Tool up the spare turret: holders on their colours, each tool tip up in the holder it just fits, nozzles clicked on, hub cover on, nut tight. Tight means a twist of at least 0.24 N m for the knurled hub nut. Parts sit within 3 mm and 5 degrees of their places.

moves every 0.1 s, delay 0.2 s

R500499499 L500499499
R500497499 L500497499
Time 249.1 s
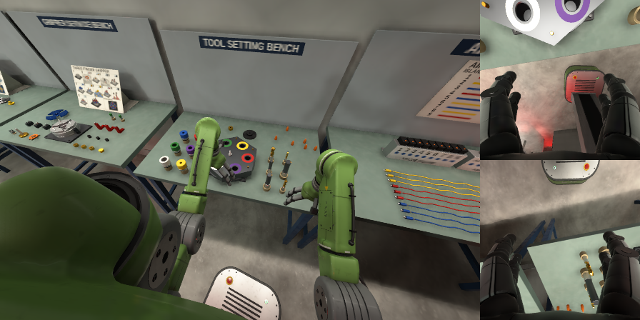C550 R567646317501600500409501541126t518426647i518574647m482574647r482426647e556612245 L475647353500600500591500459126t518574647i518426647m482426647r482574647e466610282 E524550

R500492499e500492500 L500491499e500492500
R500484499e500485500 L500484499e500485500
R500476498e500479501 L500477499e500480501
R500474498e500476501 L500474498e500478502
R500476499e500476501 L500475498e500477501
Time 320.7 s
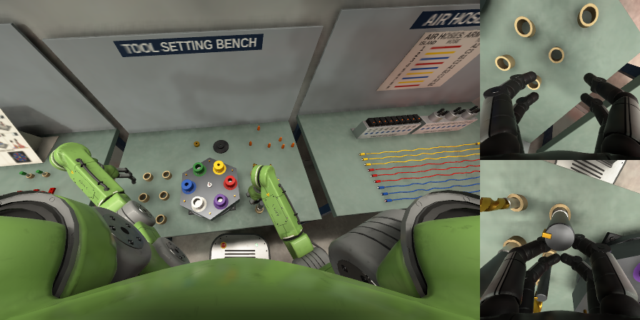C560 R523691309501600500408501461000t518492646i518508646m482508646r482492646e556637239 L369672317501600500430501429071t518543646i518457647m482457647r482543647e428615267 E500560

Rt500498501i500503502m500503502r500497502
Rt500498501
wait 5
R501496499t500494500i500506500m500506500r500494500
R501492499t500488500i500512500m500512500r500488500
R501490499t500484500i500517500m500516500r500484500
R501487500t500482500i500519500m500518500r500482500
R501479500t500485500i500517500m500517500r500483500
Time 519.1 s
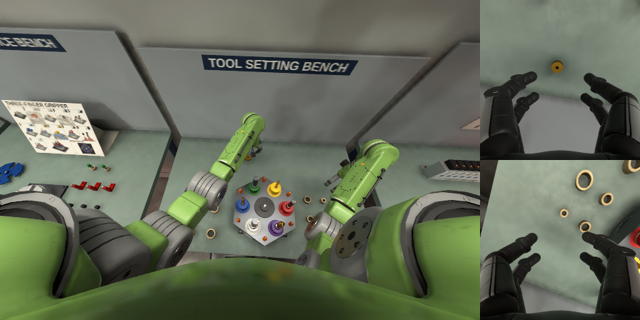C560 R614670319501600500413501450067t518459647i518541647m482541647r482459647e565625261 L515680371498598518401501486070t518543646i518457647m482457647r482543647e479616292 E500560

B503507493
hold
hold
hold
hold
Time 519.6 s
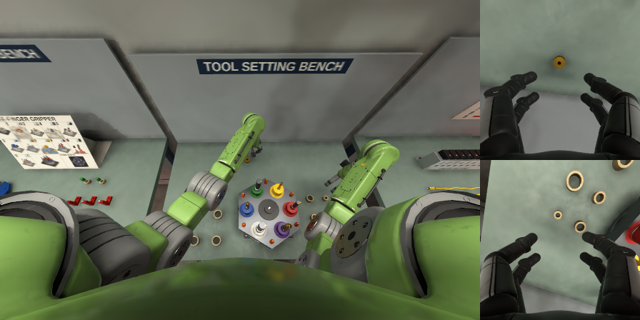C560 R613670319501600500413501450067t518459647i518541647m482541647r482459647e565625260 L515680371498598517401501486070t518543646i518457647m482457647r482543647e478616290 E500560

hold
hold
hold
hold
hold
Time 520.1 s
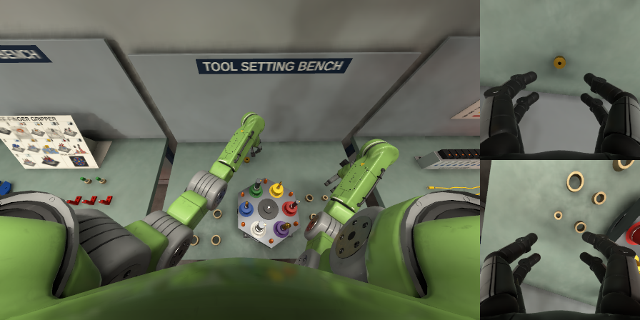C560 R613671319501600500413501450067t518459647i518541647m482541647r482459647e565625261 L514680371498598517401501486070t518543646i518457647m482457647r482543647e478616291 E500560

L499514498
L498530498
L497541498
L497544498
L498540497
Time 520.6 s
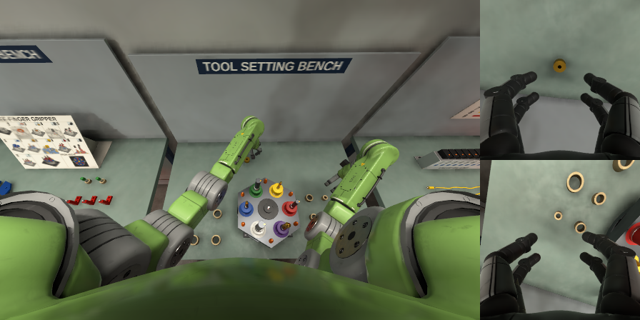C560 R613671319501600501413501450067t518459647i518541647m482541647r482459647e564626261 L514688371498598517401500486070t518543646i518457647m482457647r482543647e478619292 E500560

L500530498
L500516498
hold
hold
L499499499
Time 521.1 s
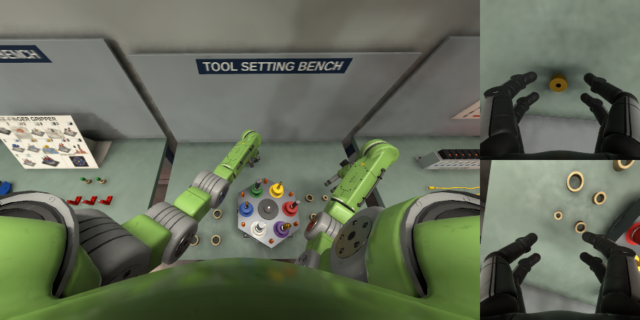C560 R613671319501600500413501450067t518459647i518541647m482541647r482459647e564626261 L514705370498598517401500486070t518543646i518457647m482457647r482543647e479620293 E500560

L499501500
L501507501
L502514502
L501516502500500500500
L500514500
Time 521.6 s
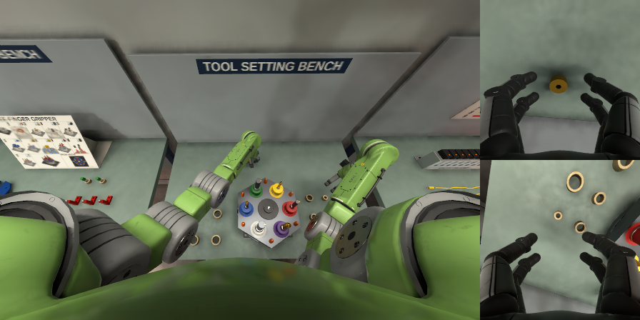C560 R613671319501600500413501450067t518459647i518541647m482541647r482459647e565626261 L514707371498598517401500486070t518543646i518457647m482457647r482543647e480619295 E500560

L499508499
hold
hold
hold
hold
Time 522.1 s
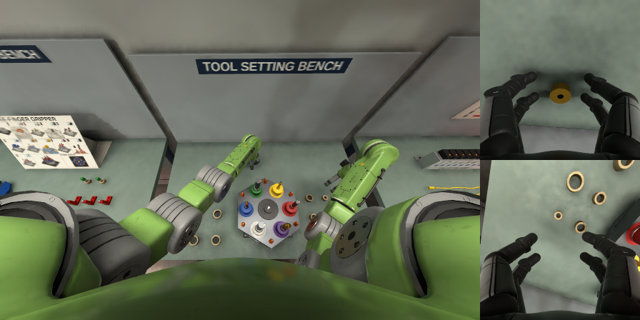C560 R613671319501600500413501450067t518459647i518541647m482541647r482459647e564626261 L514712371498598517401500486070t518543646i518457647m482457647r482543647e481619297 E500560

hold
L499501500t500494501i500505500m500506500r500495500
L498502500t500489501i500511500m500511500r500489500
Lt500488500i500512500m500512500r500488500
Lt500488500i500512500m500512500r500488500
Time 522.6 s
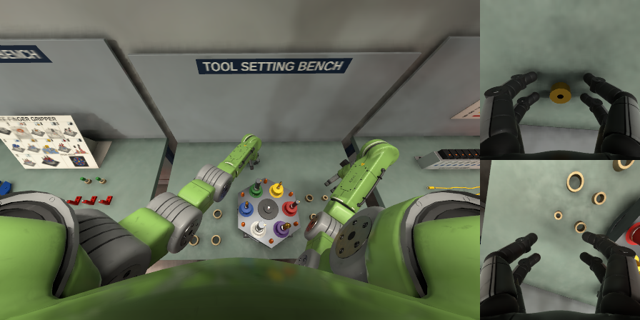C560 R613671319501600500413501450067t518459647i518541647m482541647r482459647e564625261 L514713372498598517401500486061t518538647i518461647m482462647r482539647e481618298 E500560

Lt500487500i500512500m500512500r500488500
L499500498t500488500i500513500m500512500r500488500
Lt500487500i500513500m500512500r500487500
Lt500488500i500513500m500509500r500494500
Lt500494499i500511499m500500499r500500499
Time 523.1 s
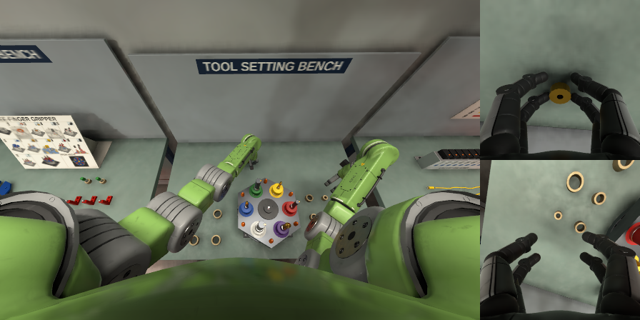C560 R613671319501600500413501450067t518459647i518541647m482541647r482459647e564626261 L514713372498598517401501486028t518521647i518476647m482477647r482525647e481618298 E500560

Lt500496500i500506500
Lt500497499i500503499m500508498r500492498
Lt500490496i500512494m500520494r500480494
Lt500482491i500524487m500532487r500468487
Lt500479488i500530482m500539480r500461481
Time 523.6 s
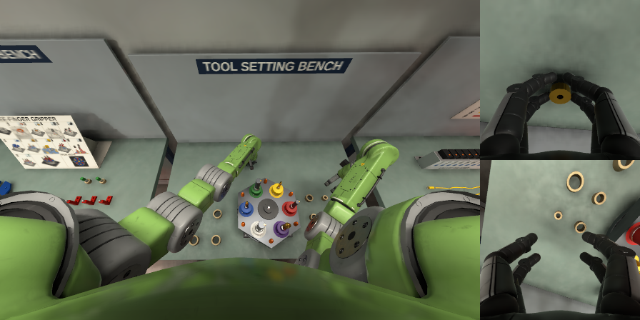C560 R613671319501600500413501450067t518459647i518541647m482541647r482459647e564626261 L514713372498598517401500486003t518509646i518490645m482478647r482524647e481618298 E500560

Li500525485
Lt500483490i500524485
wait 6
L499490499
L500479498500499500500
L505467494500497500500
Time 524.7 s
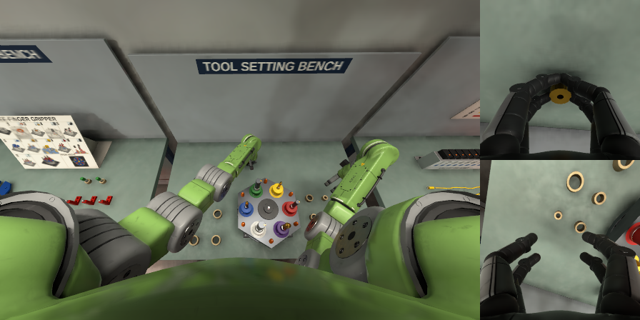C560 R613671319501600500413501450067t518459647i518541647m482541647r482459647e564626261 L514713371498598517401500486000t518505644i518495643m482479647r482522647e481619297 E500560

L510459488500495500500
L516456482500493500500
L522458476500491500500
L525462472500489500500
L527465469499487500500
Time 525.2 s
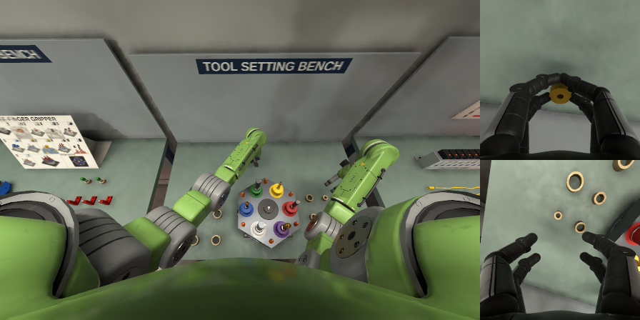C560 R613671319501600500413501450067t518459647i518541647m482541647r482459647e565625261 L520694366497598517403501478000t518505644i518495643m482479647r482522647e481619288 E500560

L525467466499487500500
L523468464499487500500
L521471461499486500500
L520473458499485500500
L516474457499485500500e506493484
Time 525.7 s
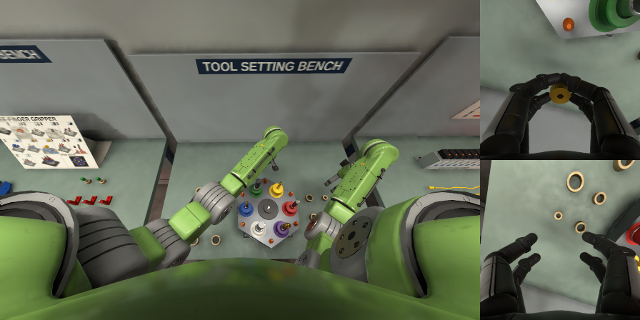C560 R613671319501600500413501450067t518459647i518541647m482541647r482459647e564625261 L532677350493598517409501458000t518505644i518495643m482480647r482522647e484615281 E500560

L513475455499485500500
L510480454499485501500
L508483452499485501500
L505488449499484500500
L502493447499484500500
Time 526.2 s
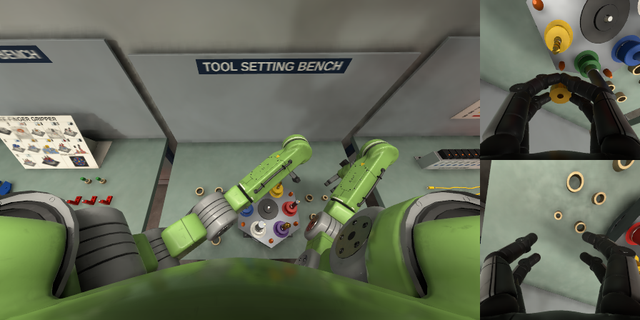C560 R613671319501600500413501450067t518459647i518541647m482541647r482459647e564626261 L540663325489598514426501433000t518505644i518495643m482480647r482522647e485610268 E500560

L499505450499485500500
L497516457499487500500
L495530468499490501500
L496539478499493501500
L498537487499496500500
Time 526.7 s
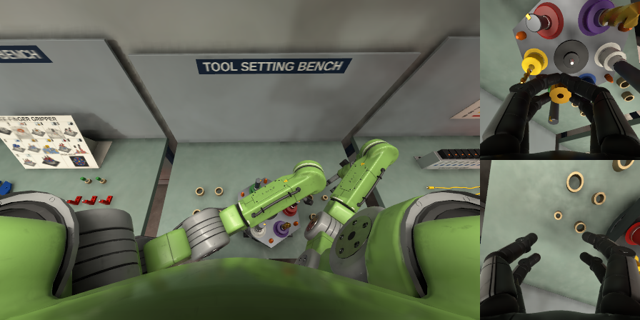C560 R613671320501600500413501450067t518459647i518541647m482541647r482459647e564626262 L540664301487599511445501417000t518505644i518495643m482480647r482522647e480609260 E500560

L499527494
L499514497
L499504498
hold
hold
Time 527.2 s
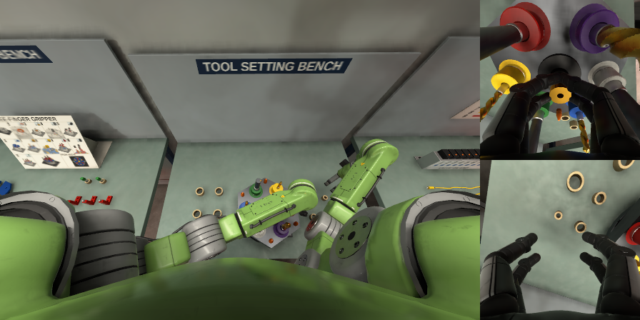C560 R613671320501600500413501450067t518459647i518541647m482541647r482459647e564626261 L539681295485598509450500413000t518505644i518495643m482480647r482522647e479615257 E500560

hold
hold
hold
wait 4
L498503500
L498507502
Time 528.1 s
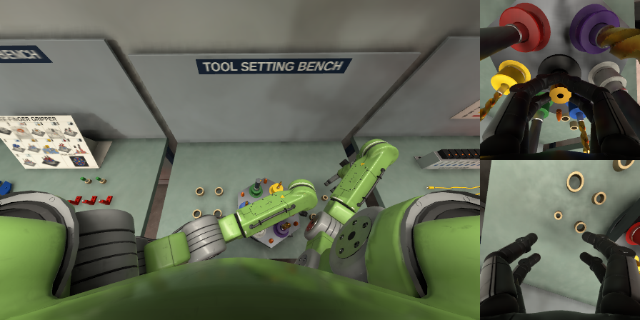C560 R613671320501600500413501450067t518459647i518541647m482541647r482459647e564626261 L539681295485599509450500413000t518505644i518495643m482480647r482522647e479615257 E500560

L499509501
L500509500
L500509499
L499506499
L499503499
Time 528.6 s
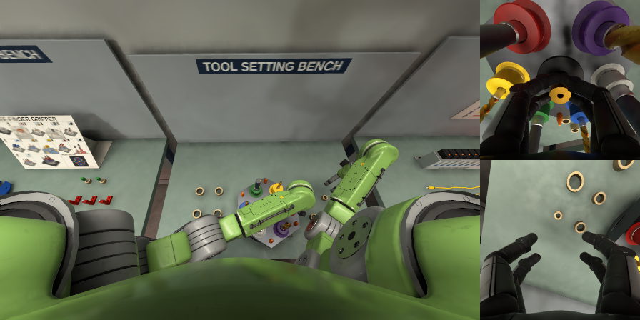C560 R613671320501600500413501450067t518459647i518541647m482541647r482459647e564626261 L539685296485599508450500413000t518505644i518495643m482480647r482522647e479616258 E500560

hold
hold
hold
hold
hold
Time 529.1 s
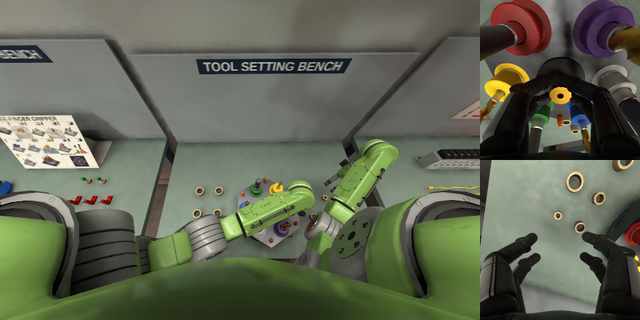C560 R613671320501600501413501450067t518459647i518541647m482541647r482459647e565626262 L540686296485598509450500413000t518505644i518495643m482480647r482522646e480617258 E500560

L498503499
hold
L498502499
L499499499
L499495499
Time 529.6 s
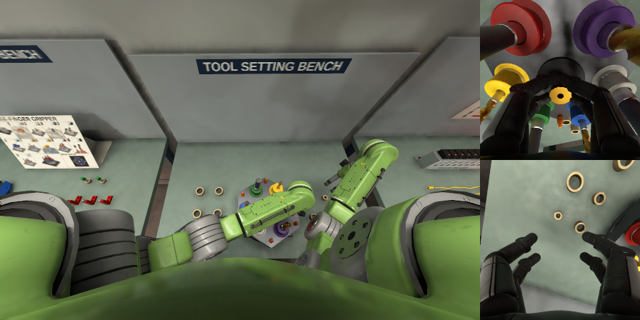C560 R613671320501600501413501450067t518459647i518541647m482541647r482459647e565626262 L540686296485598509450500413000t518505644i518495643m482480647r482522646e480617258 E500560

L499490499
L499488499
hold
hold
L499499499
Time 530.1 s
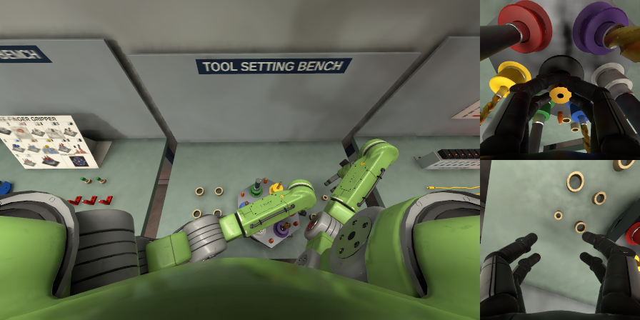C560 R613671320501600500413501450067t518459647i518541647m482541647r482459647e564626261 L539682296485599509450500413000t518505644i518495643m482480647r482522647e479615258 E500560

hold
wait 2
L499499498
Le499503499
hold
L498499499
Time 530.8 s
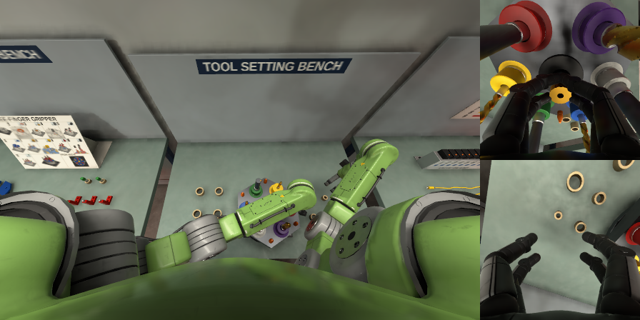C560 R613671320501600500413501450067t518459647i518541647m482541647r482459647e564626261 L539682296485599509450500413000t518505644i518495643m482480647r482522647e479616258 E500560

hold
hold
hold
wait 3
L499502499
L499504499
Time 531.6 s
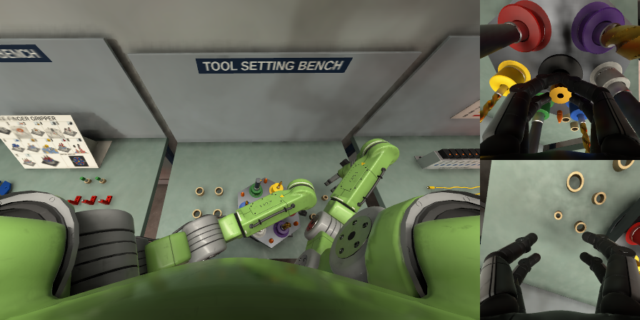C560 R613670320501600500413501450067t518459647i518541647m482541647r482459647e565625262 L539682296485599509450500413000t518505644i518495643m482480647r482522647e479615258 E500560

L499506499
L499507499
L499507499
L499505499
L499504499
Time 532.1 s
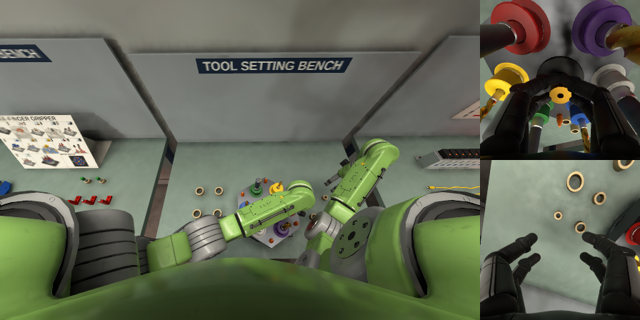C560 R613670320501600500413501450067t518459647i518541647m482541647r482459647e565625262 L539685296485599509450500413000t518505644i518495643m482480647r482522647e479617258 E500560

hold
hold
hold
L498503499
hold
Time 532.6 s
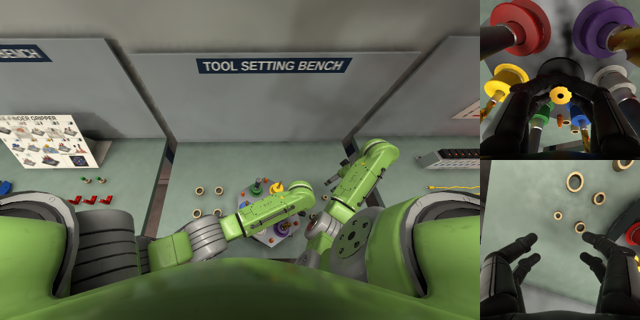C560 R613670320501600501413501450067t518459647i518541647m482541647r482459647e565625262 L540685296485598509450500413000t518505644i518495643m482480646r482522646e480617258 E500560

hold
hold
L498499499
L497495499
L498491500
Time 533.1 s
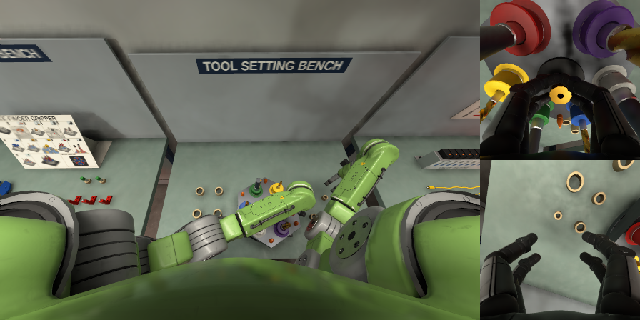C560 R613670320501600500413501450067t518459647i518541647m482541647r482459647e565625262 L539685296485598509450500413000t518505644i518495643m482480646r482522647e479616258 E500560

L499488500
L499492499
hold
hold
L499499499
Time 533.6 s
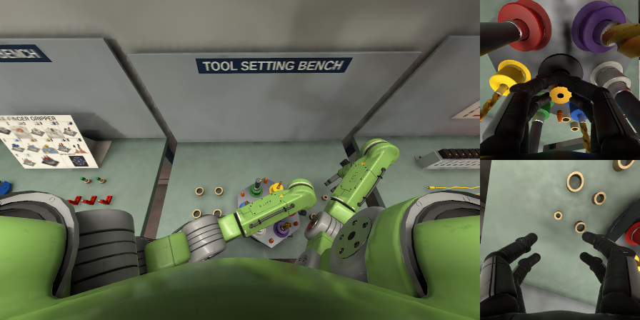C560 R613670320501600500413501450067t518459647i518541647m482541647r482459647e565625262 L539681296485599509450500413000t518505644i518495643m482480646r482522647e479615258 E500560

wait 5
L499502498
L499505498
L499507499
L499507499
L499507499
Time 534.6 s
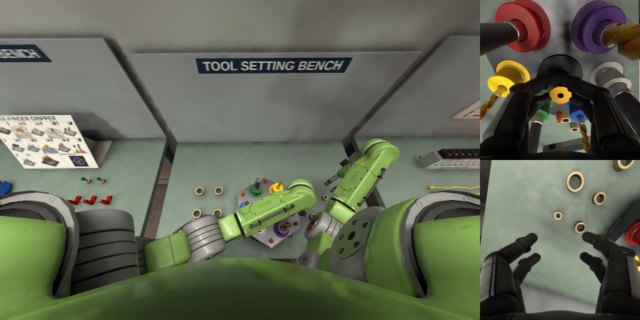C560 R613670320501600500413501450067t518459647i518541647m482541647r482459647e565625262 L539683296485599509450500413000t518505644i518495643m482480646r482522647e479616258 E500560

L500505499
hold
L499503500
hold
hold
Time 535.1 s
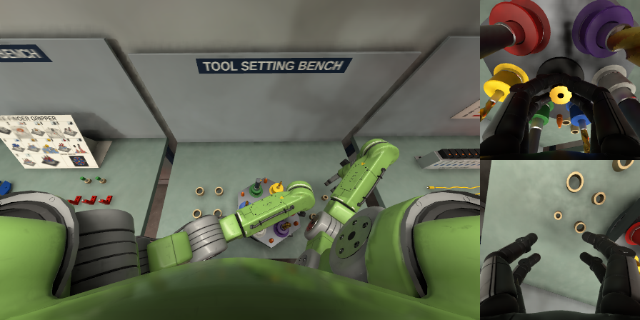C560 R613670320501600501413501450067t518459647i518541647m482541647r482459647e565625262 L539685296485598509450500413000t518505644i518495643m482480646r482522647e479617258 E500560

hold
hold
hold
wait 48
L498499499
L498496499500500499500
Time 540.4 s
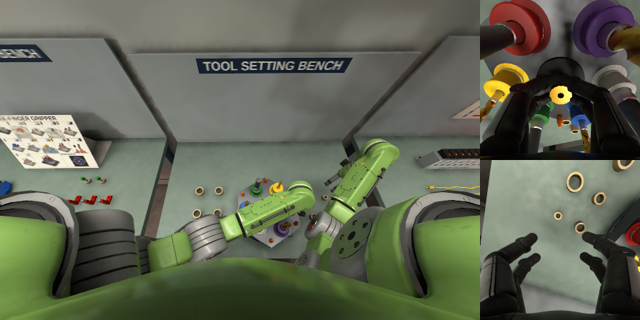C560 R613670320501600501413501450067t518459647i518541647m482541647r482459647e565625262 L539685296485598509450500413000t518505644i518495643m482481646r482522647e480616258 E500560

L497494501498500496500
L496493502496500493500
L496496501497500494500
L497497500498500496500
R499499499
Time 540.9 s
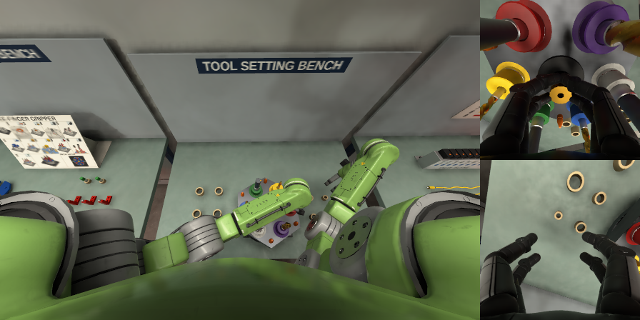C560 R613670320501600500413501450067t518459647i518541647m482541647r482459647e564625261 L538683296490599506450500413000t518505644i518495643m482480646r482522647e476616257 E500560

L499499499500500499500
hold
hold
hold
hold
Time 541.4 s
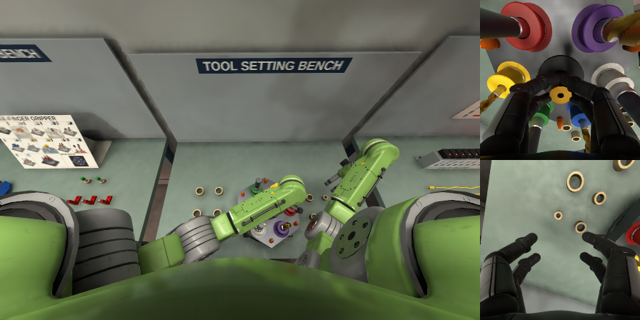C560 R613670320501600500413501450067t518459647i518541647m482541647r482459647e565625262 L538683296494600504450501413000t518505644i518495643m482480646r482522647e474617257 E500560

hold
hold
hold
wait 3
L498501499
L497502499
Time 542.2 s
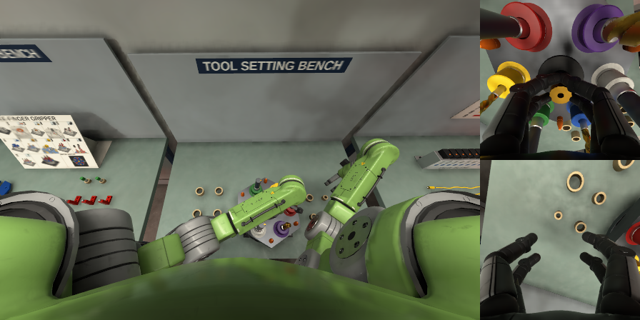C560 R613670320501600500413501450067t518459647i518541647m482541647r482459647e565625262 L538683296494600504450501413000t518505644i518495643m482480646r482522647e474617257 E500560

L498502499
L499503499
L499504499
L499504499
L499504499
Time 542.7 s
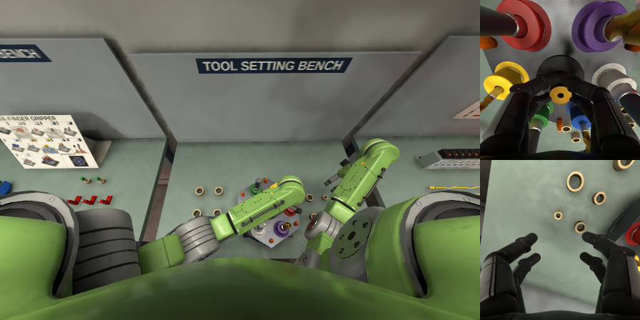C560 R613670320501600500413501450067t518459647i518541647m482541647r482459647e565625262 L538685296494600504450501413000t518505644i518495643m482480646r482522647e474617257 E500560

L499504499
L499502499
hold
hold
hold
hold
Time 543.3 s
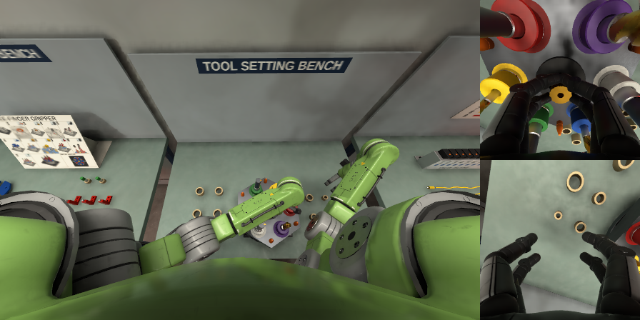C560 R613670320501600500413501450067t518459647i518541647m482541647r482459647e564625262 L538687296494600504450501413000t518505644i518495643m482480646r482522647e474618257 E500560

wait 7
Lt500485491i500521487m500534483r500465483
L499499499t500498497i500507495m500521491r500478491
L499498499t500516501i500486502m500500498r500498498
L498498499t500520503i500475504m500490500r500508500
L496500500499500498500t500522503m500489500r500509500
L495501501498500496500m500489501r500510501
L493501502498500496500m500495500r500504500
L494500502498496496500m500499500
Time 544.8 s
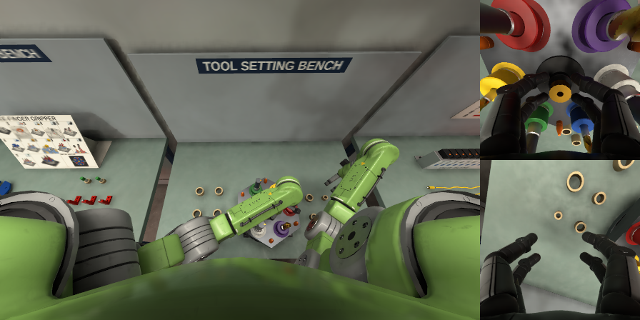C560 R613670320501600500413501450067t518459647i518541647m482541647r482459647e564625262 L537687297496600503450501413037t518526646i518474647m482472646r482529646e473618257 E500560

L496500501499480497500r500499500
L498499500500464499500i500499500m500501500
L499500499500456500500
L499500499500454500500e501496501
L499499499500454500500
